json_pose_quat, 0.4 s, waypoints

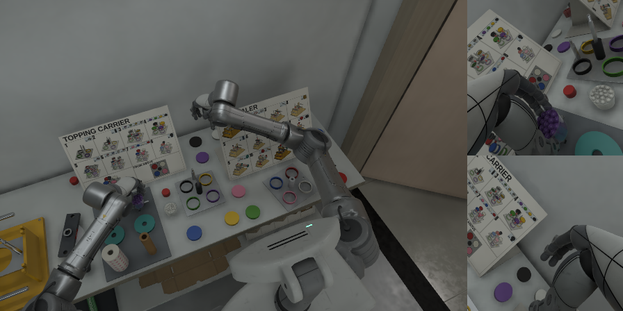R 761 -155 276, 0 0 -100, 97 22 0, 66, tips 12 10 134, 26 92 135, 7 92 135, -11 43 71. L 681 191 115, -1 -1 -100, -68 73 0, 44, tips 13 -19 134, 26 -79 135, 7 -80 136, -11 -47 60. Base. Camera -14 172 1203, 51 -30 -81, -51 -86 -1
{"right": {"position": [0.761, -0.155, 0.276], "rotation": [0.000, 0.623, 0.782, 0.000], "gripper": 0.066, "thumb": [0.012, 0.010, 0.134], "index": [0.026, 0.092, 0.135], "middle": [0.007, 0.092, 0.135], "ring": [-0.011, 0.043, 0.071]}, "left": {"position": [0.681, 0.191, 0.115], "rotation": [0.005, 0.366, -0.930, 0.002], "gripper": 0.044, "thumb": [0.013, -0.019, 0.134], "index": [0.026, -0.079, 0.135], "middle": [0.007, -0.080, 0.136], "ring": [-0.011, -0.047, 0.060]}, "base": [0.000, 0.000, 0.000]}

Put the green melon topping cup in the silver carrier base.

{"right": {"position": [0.760, -0.155, 0.277], "rotation": [0.001, 0.623, 0.783, 0.000], "ring": [-0.011, 0.044, 0.070]}, "left": {"position": [0.681, 0.191, 0.116], "gripper": 0.029, "thumb": [0.014, -0.031, 0.132], "index": [0.025, -0.074, 0.134], "middle": [0.007, -0.074, 0.134], "ring": [-0.011, -0.047, 0.061]}, "base": [0.038, -0.083, 0.113]}
